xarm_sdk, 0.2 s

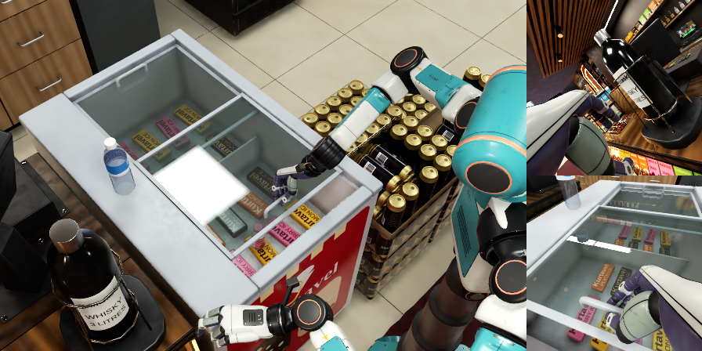R 462 -279 315, 22 55 -81, 68 -68 -28, 1, tips 15 44 120, 21 63 122, 3 56 123, -12 56 119, -27 61 108. L 592 205 528, 57 4 -82, -82 -7 -57, 55, tips 16 -12 122, 24 -82 123, 6 -82 123, -9 -31 78, -18 -32 70. Camera 466 677 1683, 3 -61 -79, -100 -4 -1
right.set_servo_cartesian([462.2, -279.2, 314.6, -161.1, -31.3, 35.0])
right.set_gripper_position(12)
right.move_thumb(14.7, 43.6, 120.1)
right.move_index(21.0, 63.5, 122.2)
right.move_middle(2.9, 56.3, 122.6)
right.move_ring(-12.5, 56.1, 119.1)
right.move_little(-27.3, 60.7, 107.8)
left.set_servo_cartesian([591.5, 205.0, 527.6, -144.9, -0.3, -85.4])
left.set_gripper_position(499)
left.move_thumb(15.5, -12.5, 121.8)
left.move_index(24.3, -81.8, 122.7)
left.move_middle(5.9, -82.4, 122.8)
left.move_ring(-8.6, -31.1, 78.2)
left.move_little(-18.3, -32.4, 70.1)

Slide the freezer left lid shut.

right.set_servo_cartesian([434.1, -251.1, 315.3, -159.3, -31.3, 33.5])
right.set_gripper_position(0)
right.move_thumb(19.9, 70.7, 103.4)
right.move_index(20.2, 48.3, 117.4)
right.move_middle(4.2, 46.5, 118.0)
right.move_ring(-12.5, 54.1, 118.2)
right.move_little(-28.4, 58.1, 106.9)
left.set_servo_cartesian([590.8, 205.4, 528.0, -144.9, -0.3, -85.4])
left.set_gripper_position(501)
left.move_thumb(15.5, -12.2, 121.8)
left.move_index(24.3, -81.1, 122.7)
left.move_ring(-9.2, -31.4, 77.6)
left.move_little(-18.0, -32.6, 70.8)
